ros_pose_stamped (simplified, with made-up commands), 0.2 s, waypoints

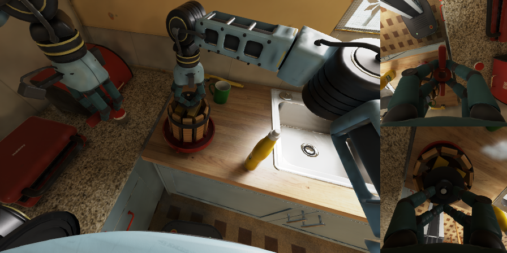R 493 58 1138, 1 -2 -100, 28 -96 2, 25, tips 19 -20 130, 19 22 131, -19 4 125, -19 -6 126. L 349 239 1223, 0 -1 -100, 38 92 0, 5, tips 19 9 130, 19 -13 131, -19 -13 132, -19 9 131. Base. Head 7 53. Camera 128 11 1487, 59 7 -81, 12 -99 0
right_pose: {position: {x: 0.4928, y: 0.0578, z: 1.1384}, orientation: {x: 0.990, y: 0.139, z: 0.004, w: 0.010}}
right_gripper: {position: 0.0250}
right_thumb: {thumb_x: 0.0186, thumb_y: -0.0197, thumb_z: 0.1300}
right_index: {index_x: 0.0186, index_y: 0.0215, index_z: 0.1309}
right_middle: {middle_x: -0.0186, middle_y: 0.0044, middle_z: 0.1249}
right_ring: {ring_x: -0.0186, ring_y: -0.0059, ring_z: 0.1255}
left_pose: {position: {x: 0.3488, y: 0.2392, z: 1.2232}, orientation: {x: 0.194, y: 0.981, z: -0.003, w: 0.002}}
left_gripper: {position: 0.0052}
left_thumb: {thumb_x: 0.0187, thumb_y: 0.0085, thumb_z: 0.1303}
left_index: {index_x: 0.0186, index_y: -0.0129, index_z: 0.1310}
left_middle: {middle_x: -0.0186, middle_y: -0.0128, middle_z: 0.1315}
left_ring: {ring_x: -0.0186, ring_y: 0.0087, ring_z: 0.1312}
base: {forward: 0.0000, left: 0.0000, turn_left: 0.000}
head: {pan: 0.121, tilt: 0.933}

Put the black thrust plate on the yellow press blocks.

right_pose: {position: {x: 0.4922, y: 0.0582, z: 1.1266}, orientation: {x: 0.990, y: 0.139, z: 0.005, w: 0.010}}
right_gripper: {position: 0.0101}
right_thumb: {thumb_x: 0.0186, thumb_y: 0.0046, thumb_z: 0.1194}
right_index: {index_x: 0.0191, index_y: -0.0172, index_z: 0.1094}
right_middle: {middle_x: -0.0186, middle_y: -0.0134, middle_z: 0.1134}
right_ring: {ring_x: -0.0186, ring_y: 0.0123, ring_z: 0.1138}
left_pose: {position: {x: 0.3486, y: 0.2388, z: 1.2242}, orientation: {x: 0.197, y: 0.980, z: 0.000, w: 0.000}}
left_gripper: {position: 0.0000}
left_thumb: {thumb_x: 0.0184, thumb_y: -0.0128, thumb_z: 0.1184}
left_index: {index_x: 0.0186, index_y: 0.0258, index_z: 0.1031}
left_middle: {middle_x: -0.0186, middle_y: 0.0244, middle_z: 0.1061}
left_ring: {ring_x: -0.0186, ring_y: -0.0229, ring_z: 0.1107}
base: {forward: 0.0000, left: 0.0003, turn_left: 0.000}
